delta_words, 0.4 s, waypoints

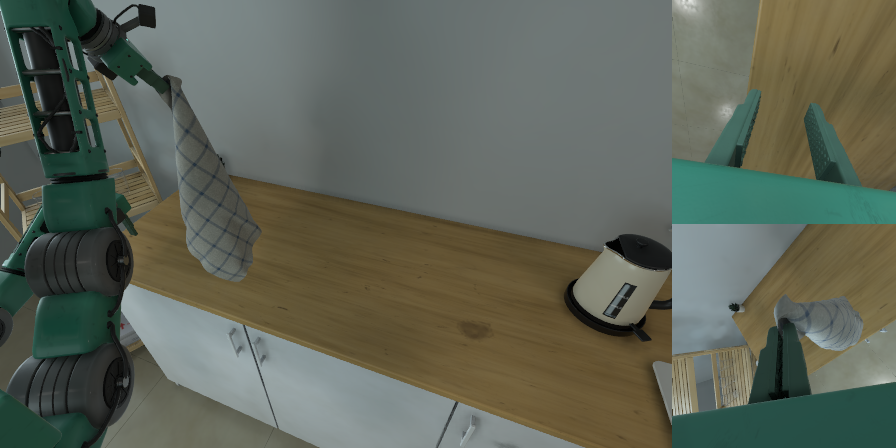R -341 216 692, 24 77 60, 65 33 -69, 2. L -633 665 751, 3 100 9, 35 -10 93, 48. Base. Camera 1655, -2 63 77, 100 3 0

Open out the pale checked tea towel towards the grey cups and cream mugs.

R down 1 tipaway 0 close 2 B500500500
